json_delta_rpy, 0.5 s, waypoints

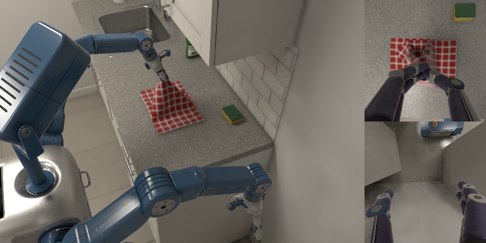R 659 -225 1015, 0 0 -100, 0 100 0, 126, tips 0 -75 146, 12 74 147, -12 74 147. L 630 494 1094, 36 0 -93, -1 -100 0, 0, tips 0 4 143, 12 -1 143, -12 -7 146. Camera 253 -686 2095, 25 65 -72, 93 -38 -2

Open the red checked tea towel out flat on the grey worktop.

{"right": {"position": {"x": 0.3, "y": 0.0, "z": -0.1}, "rotation": {"roll": 0.0, "pitch": -0.1, "yaw": 0.0}}, "left": {"position": {"x": 27.5, "y": -127.6, "z": 58.8}, "rotation": {"roll": -0.5, "pitch": -6.2, "yaw": 0.7}, "thumb": {"thumb_x": 0.0, "thumb_y": -9.7, "thumb_z": -5.0}, "index": {"index_x": 0.0, "index_y": 4.4, "index_z": -2.1}, "middle": {"middle_x": 0.0, "middle_y": 11.9, "middle_z": -5.2}}}
